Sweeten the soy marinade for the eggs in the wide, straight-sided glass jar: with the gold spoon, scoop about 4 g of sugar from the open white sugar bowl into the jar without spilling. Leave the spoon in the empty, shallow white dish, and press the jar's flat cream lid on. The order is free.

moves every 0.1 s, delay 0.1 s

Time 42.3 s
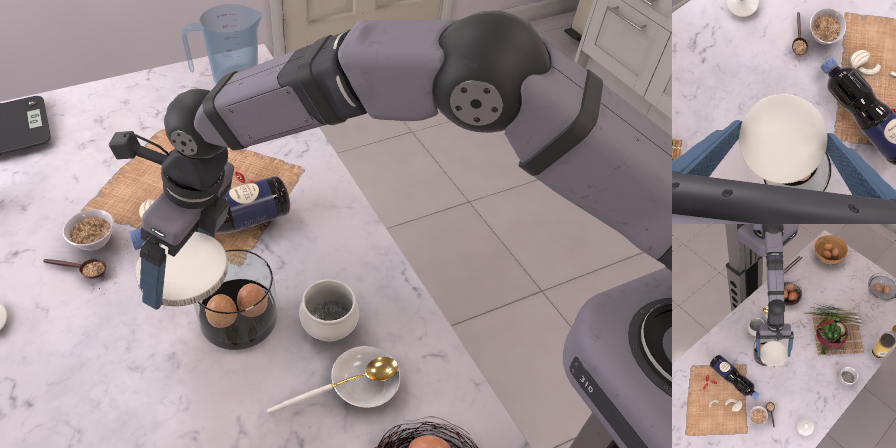C546 R450669392475596511540500592123e532567358

R508503513
R504502506
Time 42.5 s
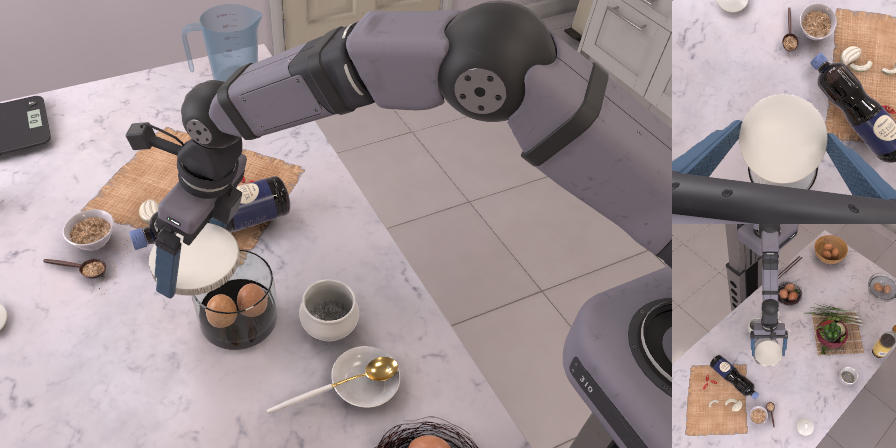C546 R452670395475596511540500592123e533567360

R501501502
hold
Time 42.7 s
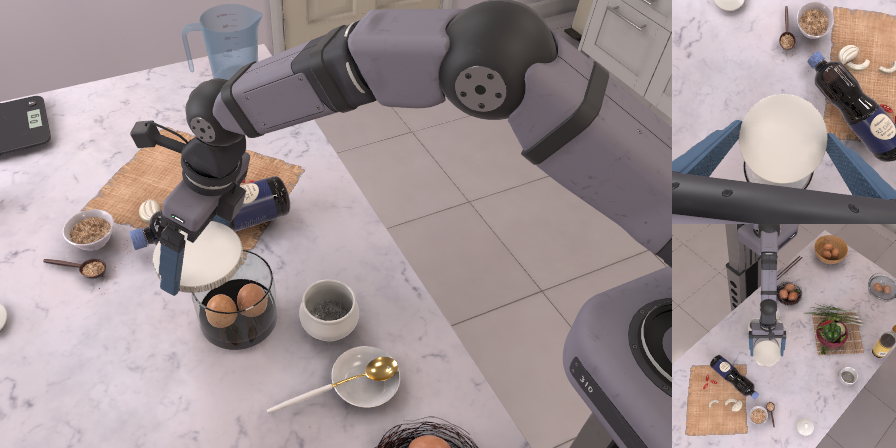C546 R452670396475596511540500592123e533567360

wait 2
R506500497
R513501494
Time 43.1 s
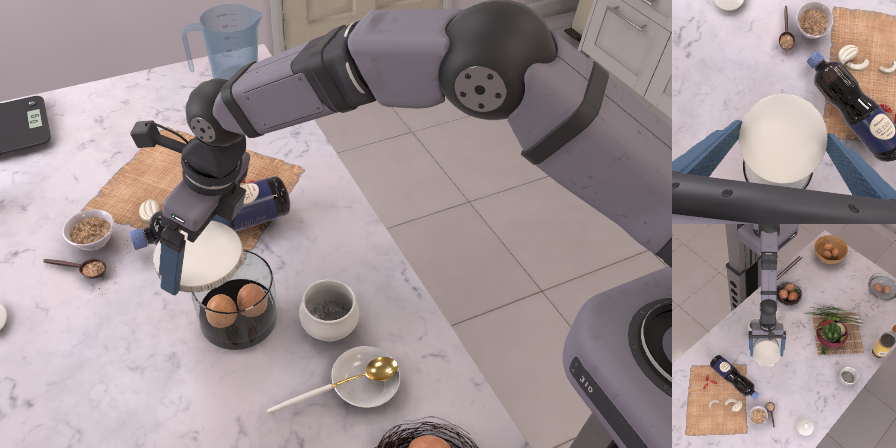C546 R452670396475596511540500592123e533566360

R520503491
R523504490
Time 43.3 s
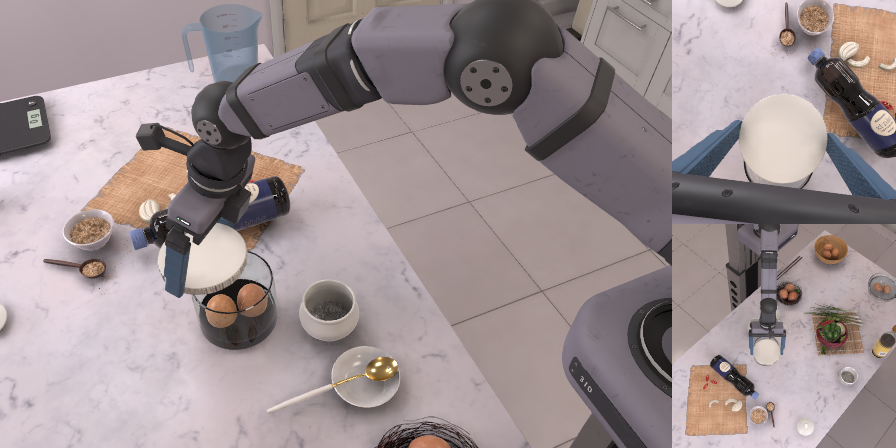C546 R456670394475596511540500592123e535563359

R520507491
R515510493
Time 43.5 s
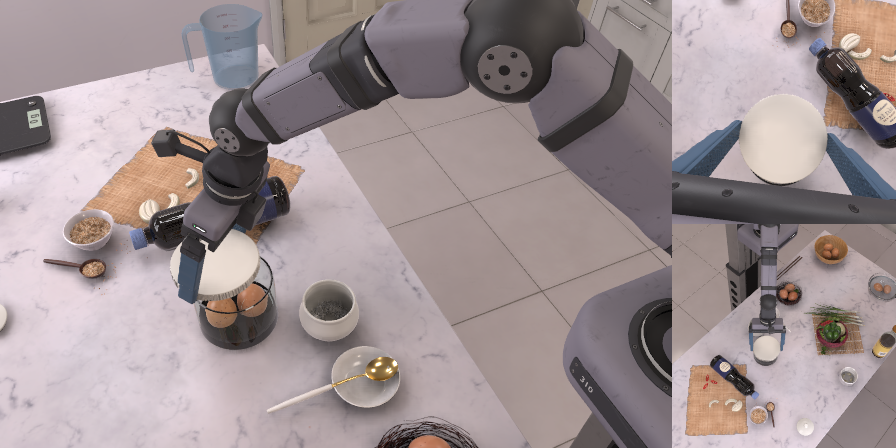C546 R460671392474596511540500592123e537561358

R508511496
R503510499
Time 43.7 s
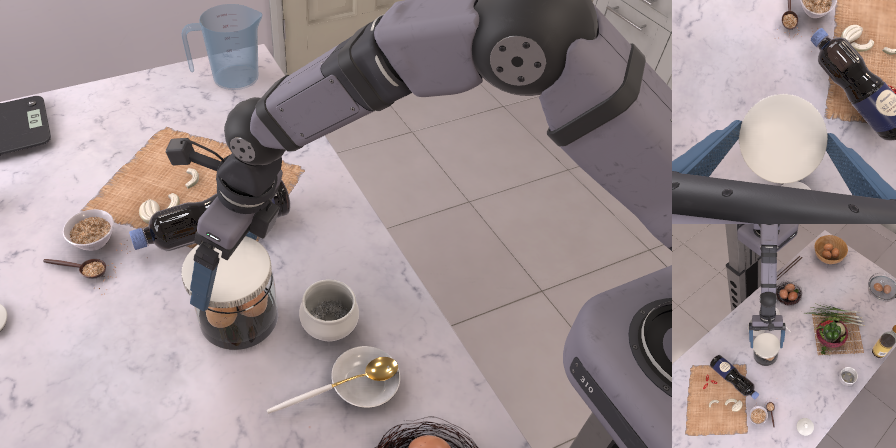C546 R463673391475596511540500592123e538559358

R501510500
R500509500
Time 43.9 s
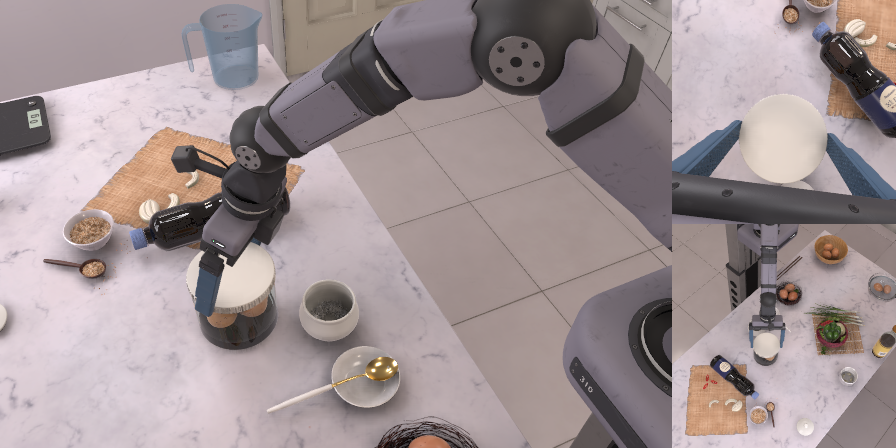C546 R464676390475596511540500592123e537561358

R500507500
R500508500
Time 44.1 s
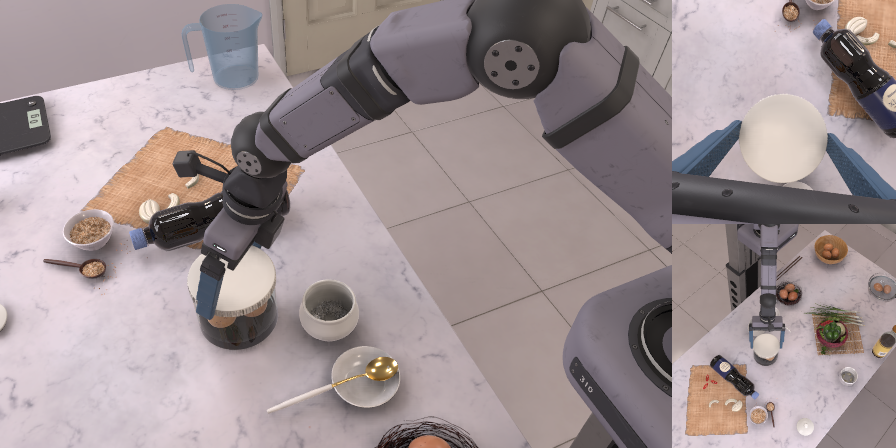C546 R464677390474596511540500592123e537561358

R500508500
R500511500
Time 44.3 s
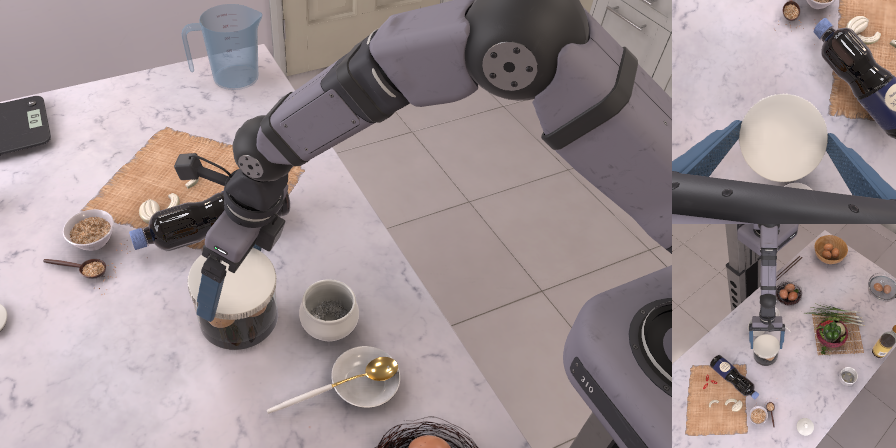C546 R464678390474596511540500592123e536561358

R500513500
R500515500
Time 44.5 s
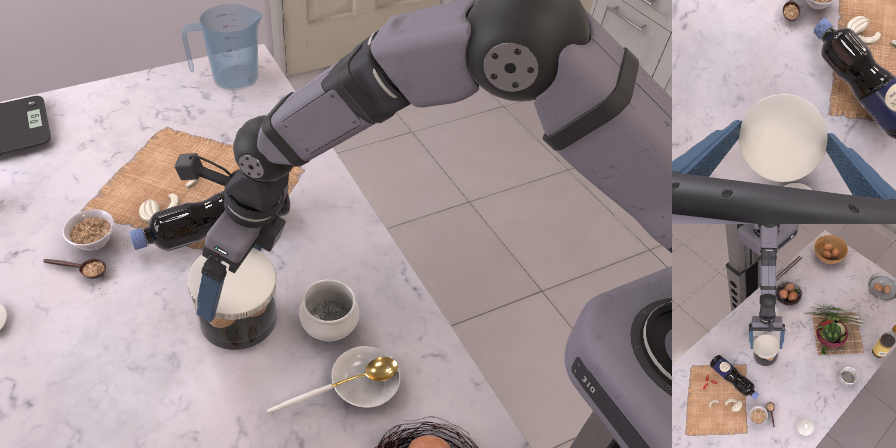C546 R464678390474596511540500592123e536562358

R500515500
R501514500
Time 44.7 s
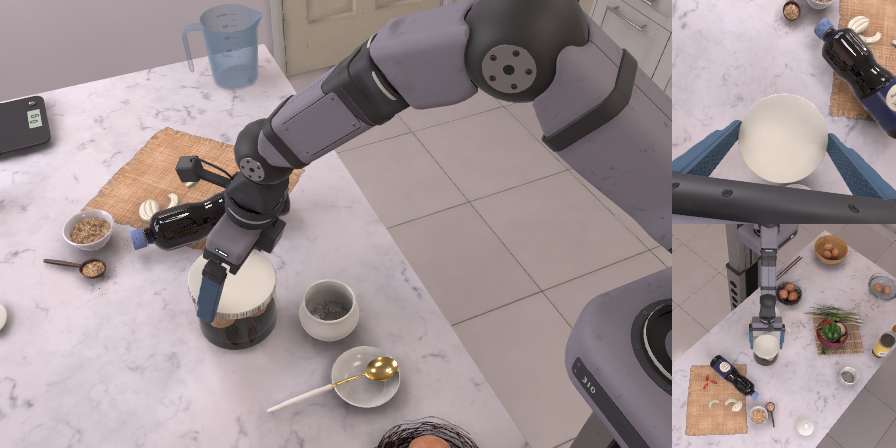C546 R464679391473596511540500592123e536562358

R501513500
hold
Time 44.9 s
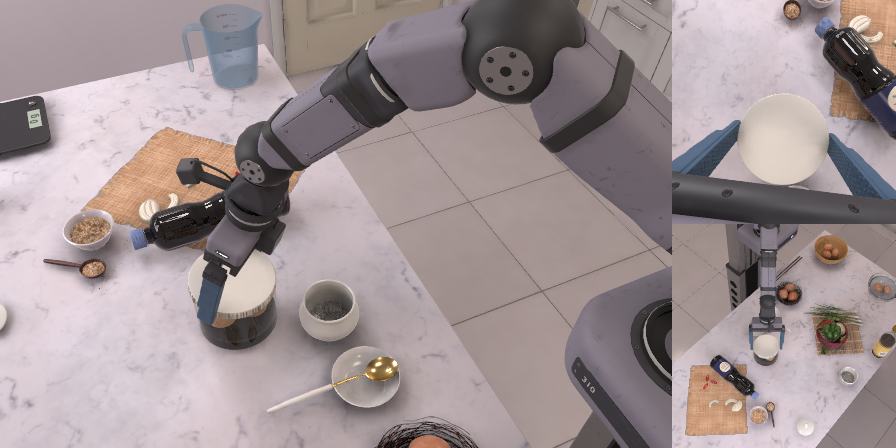C546 R464680391473596511540500592123e536563359

hold
hold
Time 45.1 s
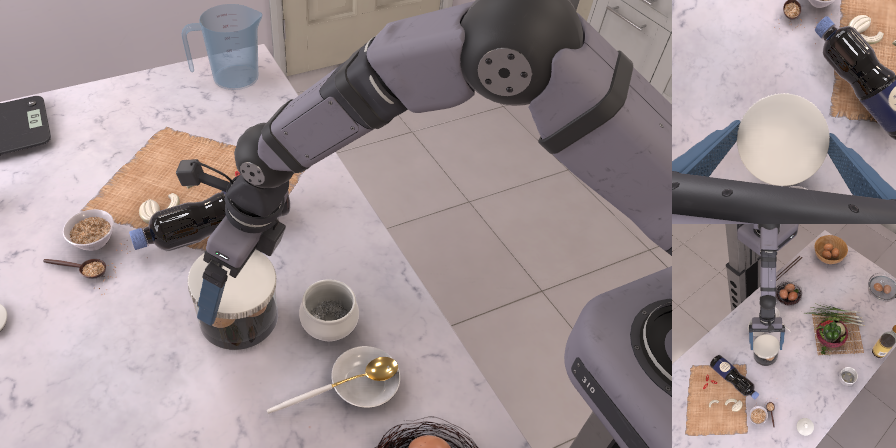C546 R464680391473596511540500592123e536563359

R501507499
R501503499
R501501499
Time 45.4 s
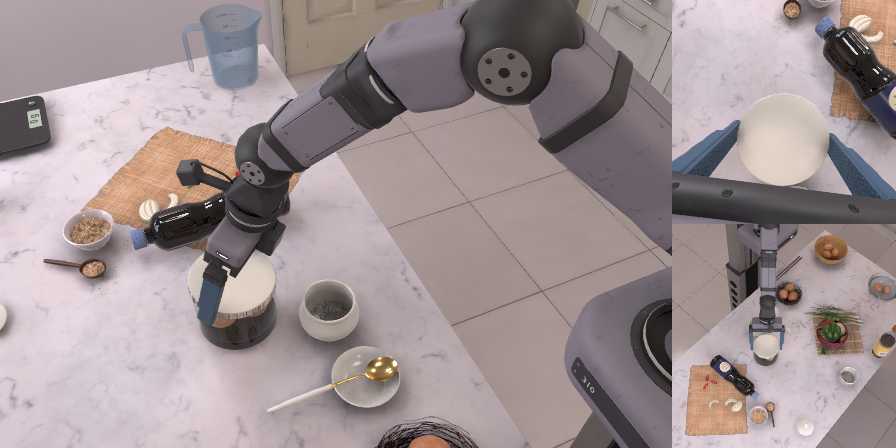C546 R464680391473596511540500592123e536563359

R501498499
hold
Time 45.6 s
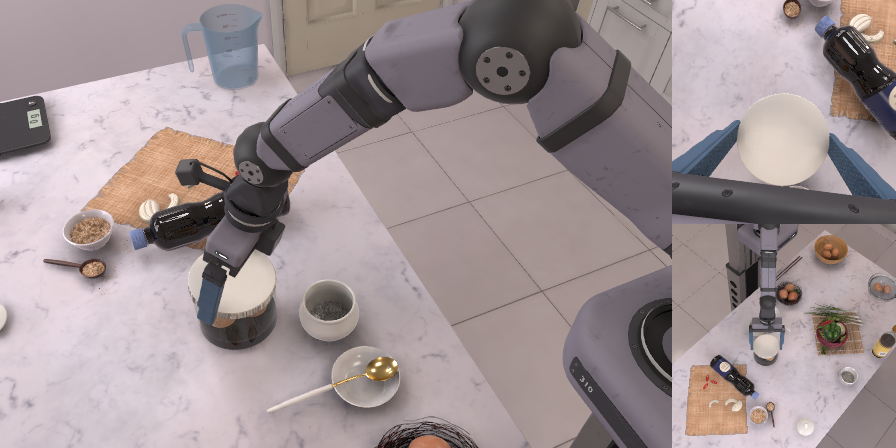C546 R464680391474596511540500592123e536562359

hold
R500499500
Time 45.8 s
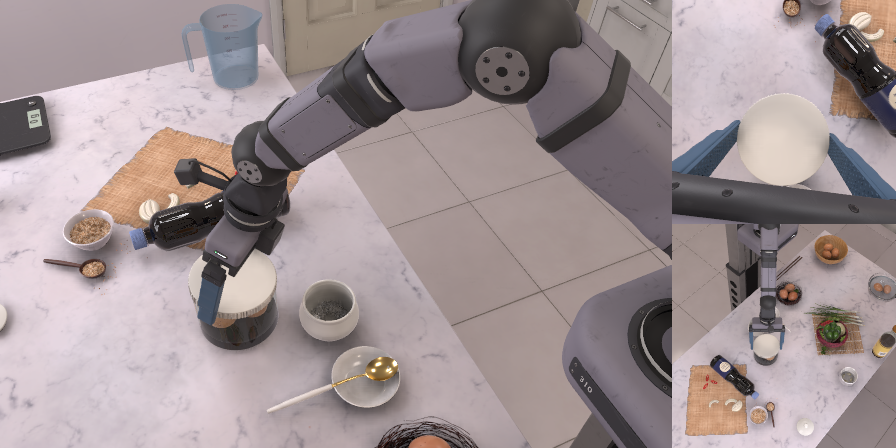C546 R464680390475596511540500592123e536562358

hold
hold
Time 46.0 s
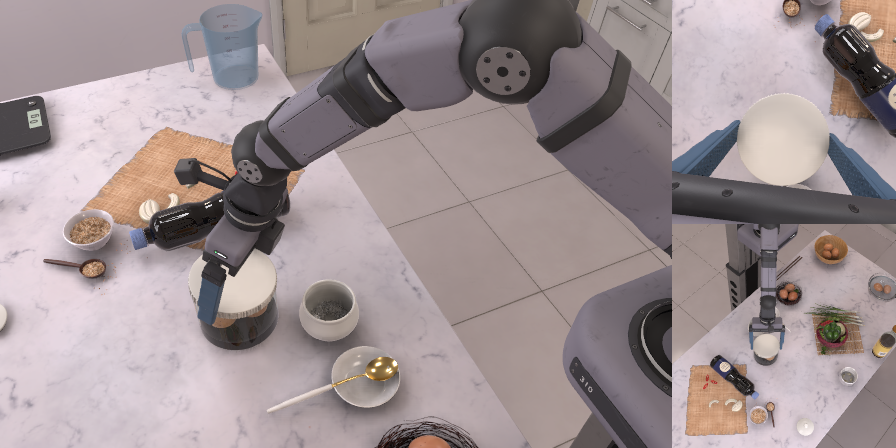C546 R464679390475596511540500592123e536562358

R500499500500500499500
R499499501500500498500
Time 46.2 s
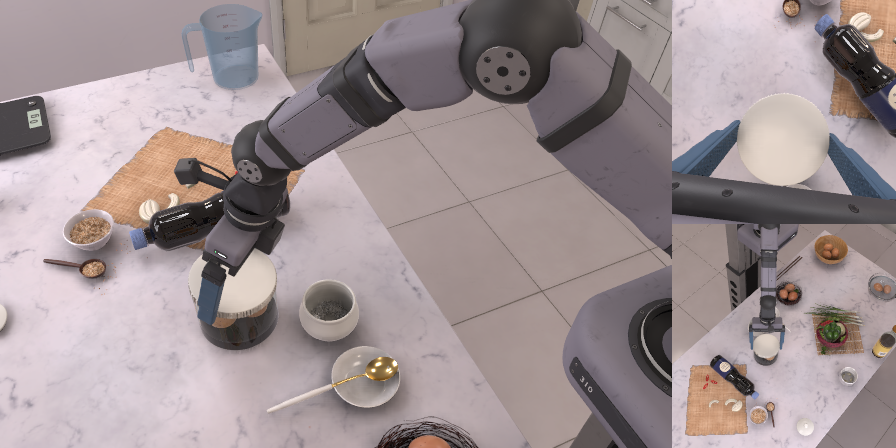C546 R464679390475596511540500592123e536562358

R499500500499500497500
R499501500499500496500
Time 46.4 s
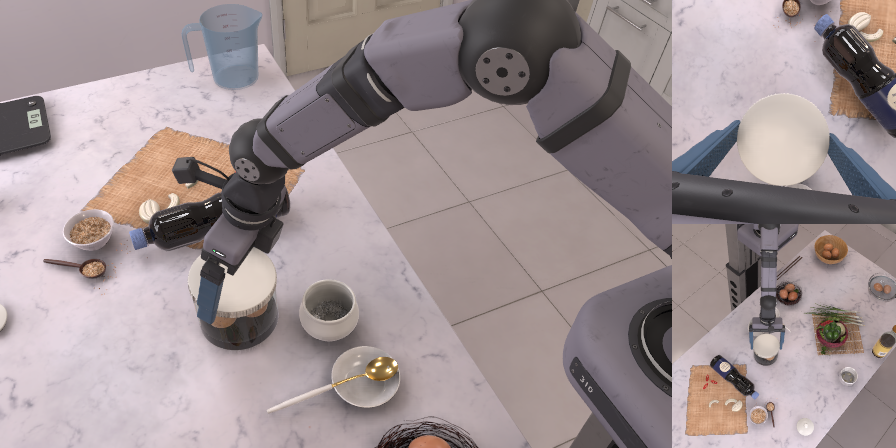C546 R464679391476597511540500592123e535563358

R500501500499500495500
R500502500499500496500
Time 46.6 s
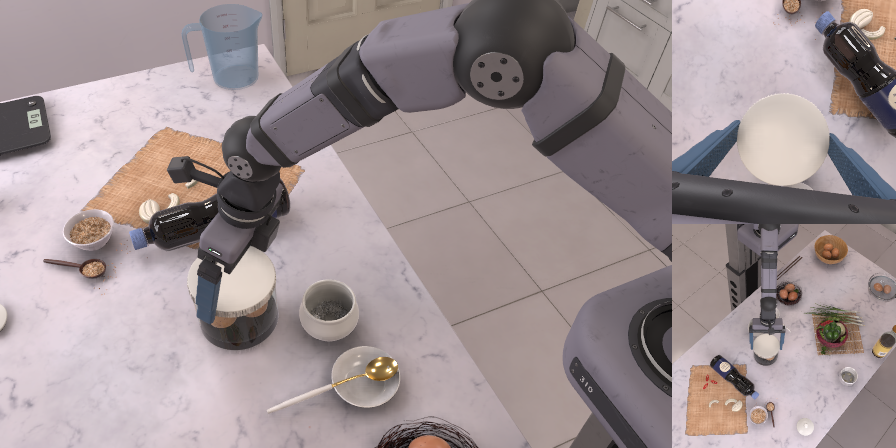C546 R464679391480597510540499591123e534565359

R500503500499500498500
R500504500
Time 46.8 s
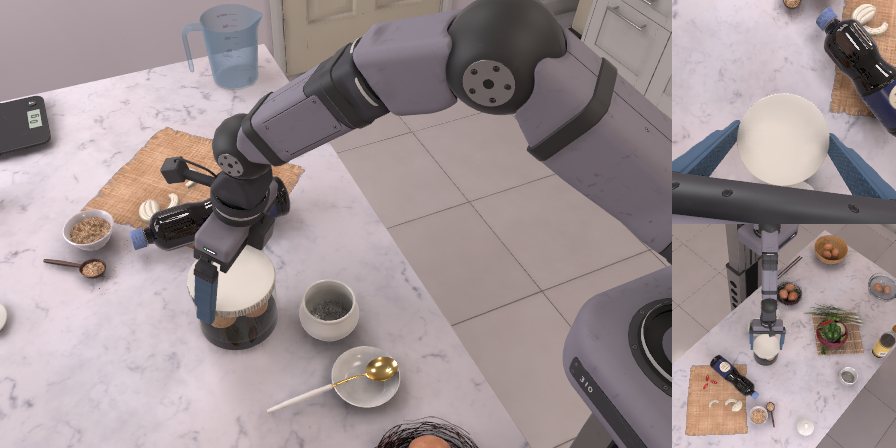C546 R464680391483598509540499592123e533566359

R500503500
R500503500
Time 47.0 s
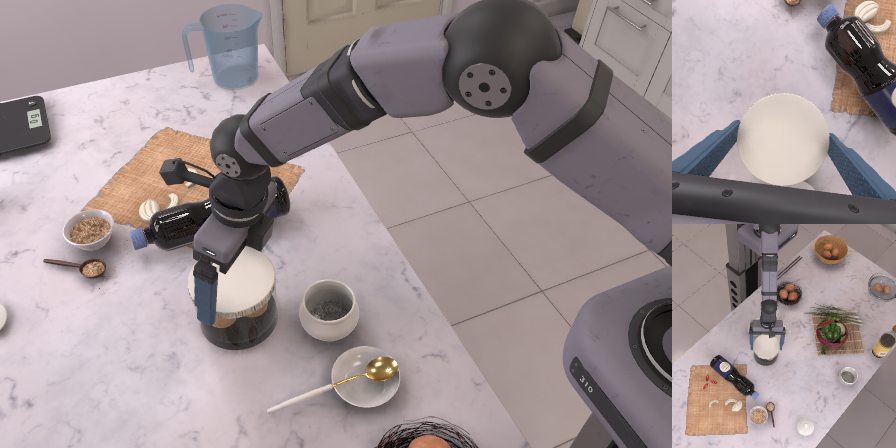C546 R464680391483598509540499592123e533566359

hold
hold
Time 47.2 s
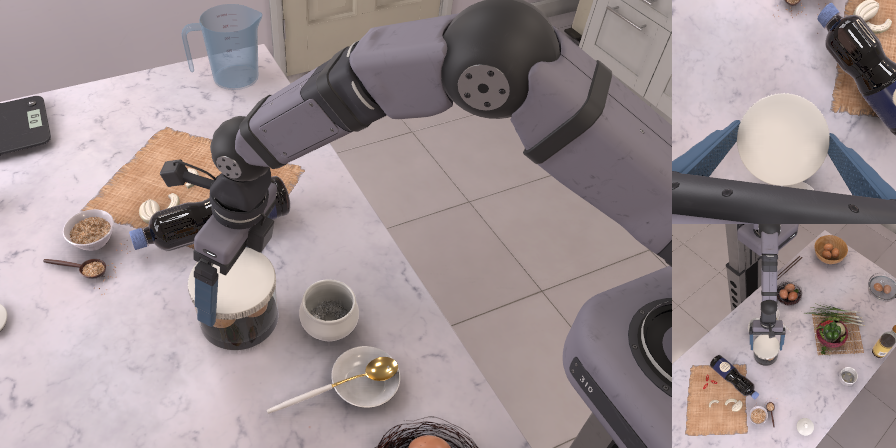C546 R464681391483598509540499592123e533566359

R500503500
R500505500
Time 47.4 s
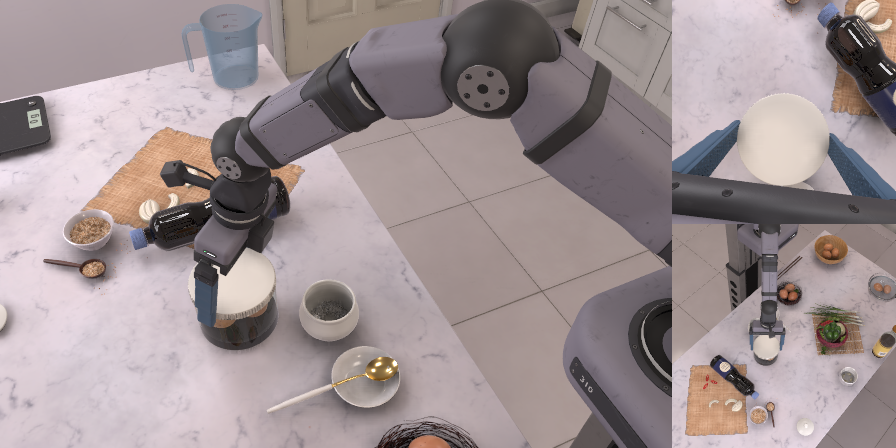C546 R464681391483598509540499591123e533567359

R500507500
R500509499
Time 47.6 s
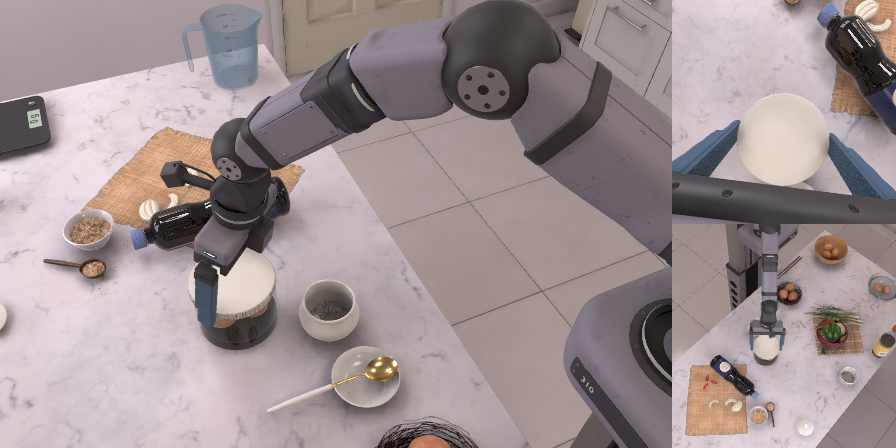C546 R464681391483598509540498592123e533567359

R500511499
R500512499
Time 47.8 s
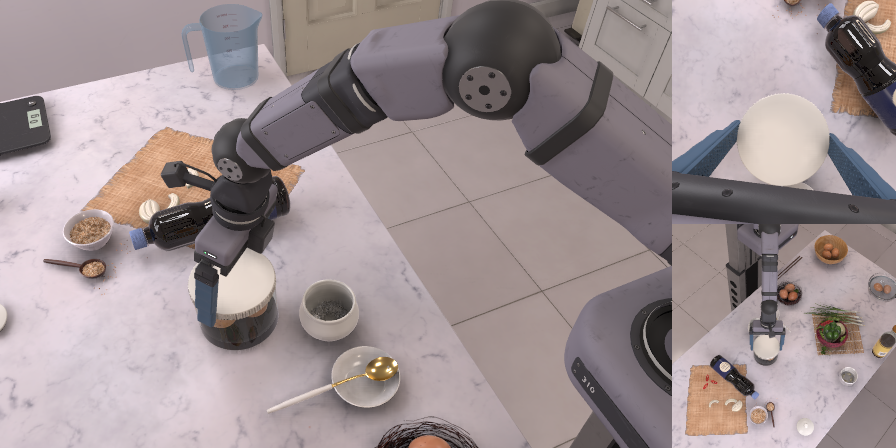C546 R464681391482598509540498592123e533567359

R501512499
hold
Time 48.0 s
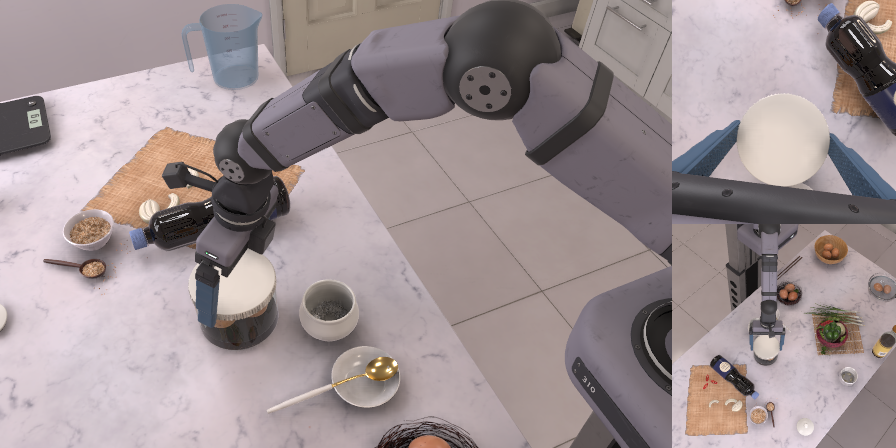C546 R464682391482598509540499592122e533567359

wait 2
R501508499
R501505499
R501502499
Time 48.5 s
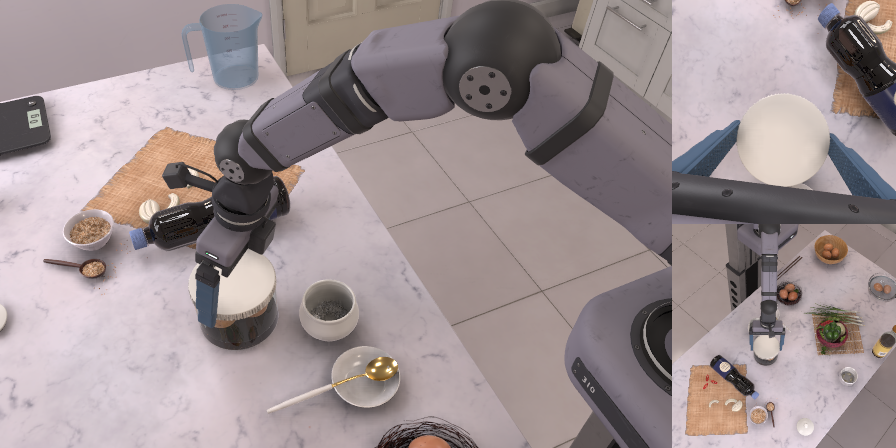C546 R464682391482598509540499592122e533567359

R501500499
hold
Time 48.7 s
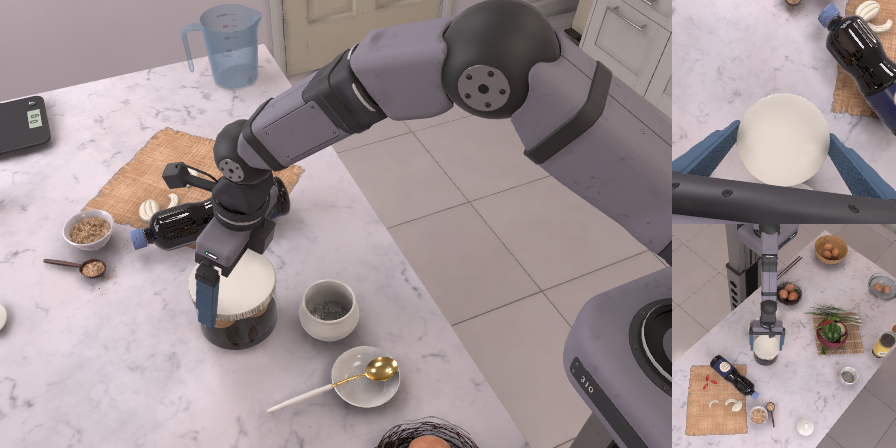C546 R464682391482598509540499592122e533567359

hold
R500500500500500499510
